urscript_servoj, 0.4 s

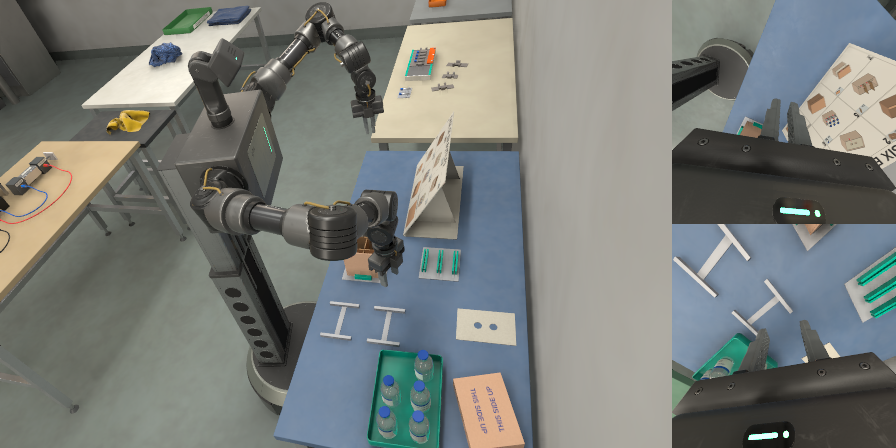R joints 103 33 -123 111 -62 1 21, 482 -249 175, 0 1 -100, 58 81 0, 44. L joints 123 51 -122 125 -74 13 78, 431 349 298, 0 0 -100, 99 13 0, 12. Torso joints 877. Base. Camera 564 -1090 1222, -17 71 -69, 98 7 -17
servoj([1.7927, 0.5680, -2.1421, 1.9394, -1.0808, 0.0216, 0.3746]) # right
rq_move(154) # right
servoj([2.1399, 0.8878, -2.1316, 2.1813, -1.2885, 0.2288, 1.3560]) # left
rq_move(227) # left
set_torso([0.877])
set_base([0.000, 0.000, 0.0000])

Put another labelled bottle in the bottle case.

servoj([1.8118, 0.7314, -2.1963, 1.7349, -1.0921, 0.1039, 0.1848]) # right
servoj([2.1385, 0.8880, -2.1322, 2.1809, -1.2880, 0.2271, 1.3553]) # left
set_base([0.000, 0.000, -0.0001])
